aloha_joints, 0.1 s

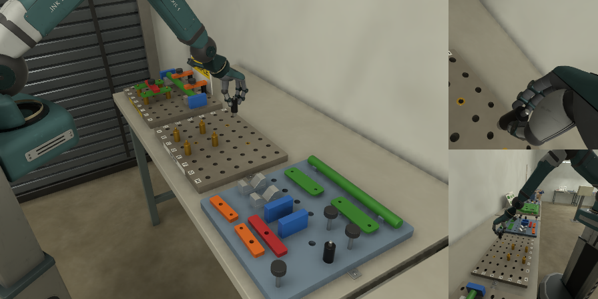R joints 19 49 97 -3 0, 650 -190 1011, 0 0 -100, 95 -33 0, 16, tips 15 32 124, 24 62 125, 6 62 125. Torso joints 814. Base. Camera -275 -773 1529, 69 48 -54, 53 -84 -6
[0.335, 0.854, 1.701, -0.058, -0.003, 0.16, 0.015, 0.032, 0.124, 0.024, 0.062, 0.125, 0.006, 0.062, 0.125, 0.814, 0.000, 0.000, 0.000]

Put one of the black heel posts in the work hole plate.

[0.334, 0.855, 1.696, -0.054, -0.002, 0.01, 0.017, 0.048, 0.118, 0.022, 0.052, 0.122, 0.006, 0.055, 0.122, 0.814, 0.031, 0.000, 0.018]
